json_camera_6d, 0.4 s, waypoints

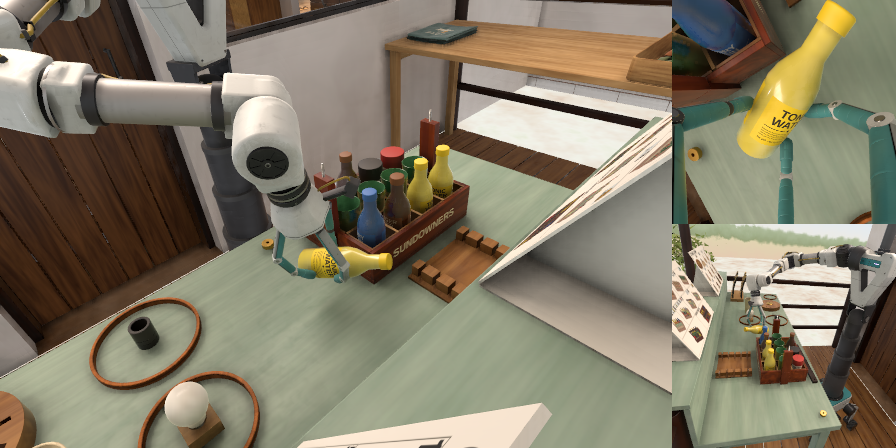R -17 75 691, 22 58 78, -25 81 -53, 54, tips 0 -43 199, 24 17 198, -22 16 198. Base. Camera 566, -9 -79 -60
{"arm": {"position": [-0.017, 0.075, 0.691], "rotation": [0.944, 0.075, -0.321, -0.246, 0.809, -0.534], "gripper": 0.054, "thumb": [0.000, -0.043, 0.199], "index": [0.024, 0.017, 0.198], "middle": [-0.022, 0.016, 0.198]}, "base": [0.000, 0.000, 0.000]}

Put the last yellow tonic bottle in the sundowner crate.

{"arm": {"position": [0.012, 0.077, 0.657], "rotation": [0.755, -0.297, -0.584, -0.069, 0.850, -0.522], "gripper": 0.038, "thumb": [0.000, -0.018, 0.195], "index": [0.022, -0.001, 0.195], "middle": [-0.023, -0.001, 0.196]}, "base": [0.000, 0.000, 0.000]}
